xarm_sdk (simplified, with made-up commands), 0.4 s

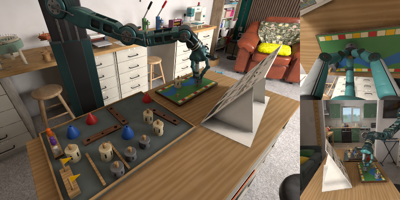R 445 583 87, 5 15 -99, -38 -91 -15, 7, tips 0 -11 152, 11 6 152, -10 6 151. Base. Camera 1065 2 470, -76 35 -56, 43 90 -2
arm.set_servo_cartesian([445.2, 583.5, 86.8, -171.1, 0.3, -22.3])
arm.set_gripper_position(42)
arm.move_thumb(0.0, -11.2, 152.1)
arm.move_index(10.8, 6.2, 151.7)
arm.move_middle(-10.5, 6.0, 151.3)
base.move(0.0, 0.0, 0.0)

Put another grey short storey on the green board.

arm.set_servo_cartesian([445.1, 583.8, 81.9, -171.1, -0.2, -22.3])
arm.set_gripper_position(0)
arm.move_thumb(0.0, -2.5, 147.9)
arm.move_index(-0.3, 3.2, 146.5)
arm.move_middle(-0.5, 4.1, 146.4)
